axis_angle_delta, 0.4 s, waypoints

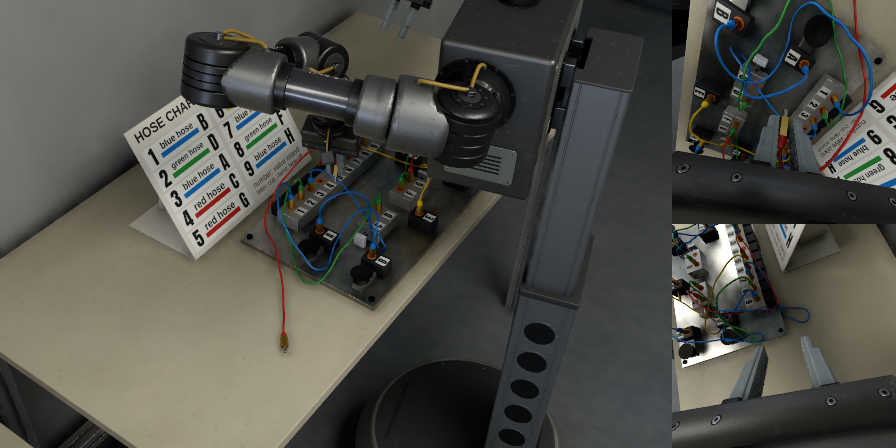R 384 -441 244, 20 54 -82, 94 -35 0, 40. L 342 55 200, 1 -24 -97, 100 5 0, 13. Base. Camera -115 1291 1232, 26 -70 -67, -93 -36 1

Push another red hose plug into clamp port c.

right position: 0.0 0.0 0.0
left position: -4.6 -2.7 -0.7; rotation: -0.46 0.08 -0.88 29.0; gripper: 0.0
base: 0.0 0.0 0.0
